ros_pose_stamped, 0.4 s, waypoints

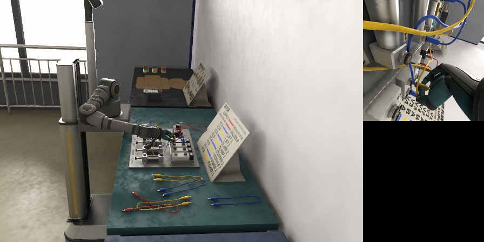R 443 -242 80, 87 -7 -49, 12 99 7, 0, tips 12 29 90, 15 47 93, 6 38 53. Base. Camera 295 -1745 832, 11 92 -39, 99 -9 6
pose: {position: {x: 0.4431, y: -0.2416, z: 0.0804}, orientation: {x: 0.069, y: 0.859, z: 0.001, w: 0.507}}
gripper: {position: 0.0001}
thumb: {thumb_x: 0.0125, thumb_y: 0.0294, thumb_z: 0.0905}
index: {index_x: 0.0154, index_y: 0.0465, index_z: 0.0925}
middle: {middle_x: 0.0056, middle_y: 0.0376, middle_z: 0.0528}
base: {forward: 0.0000, left: 0.0000, turn_left: 0.000}

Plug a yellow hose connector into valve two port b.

pose: {position: {x: 0.4424, y: -0.2414, z: 0.0685}, orientation: {x: 0.070, y: 0.861, z: 0.003, w: 0.504}}
gripper: {position: 0.0004}
thumb: {thumb_x: 0.0180, thumb_y: 0.0503, thumb_z: 0.0769}
index: {index_x: 0.0203, index_y: 0.0257, index_z: 0.0765}
middle: {middle_x: 0.0056, middle_y: 0.0376, middle_z: 0.0527}
base: {forward: 0.0001, left: 0.0000, turn_left: 0.000}
